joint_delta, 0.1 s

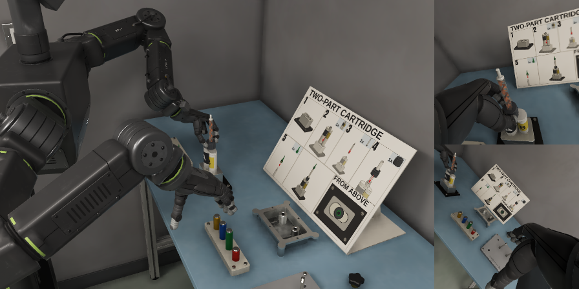R joints 133 104 -112 133 -87 75 -173, 370 -343 283, 0 0 -100, 91 42 0, 81, tips 13 -10 103, 18 89 104, 3 90 105, -11 90 102, -24 88 86. L joints 100 51 -125 140 28 -80 152, 441 158 142, 28 -35 -89, -77 -63 0, 21, tips 13 -23 104, 20 -57 105, 5 -57 105, -8 -34 49, -18 -34 44. Torso joints 750. Camera 329 -943 772, 11 86 -50, 99 -12 0

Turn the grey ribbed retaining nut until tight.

Rt500500500 L513536482498475574432485t502489497i499507499m500505499r500499499l500499499
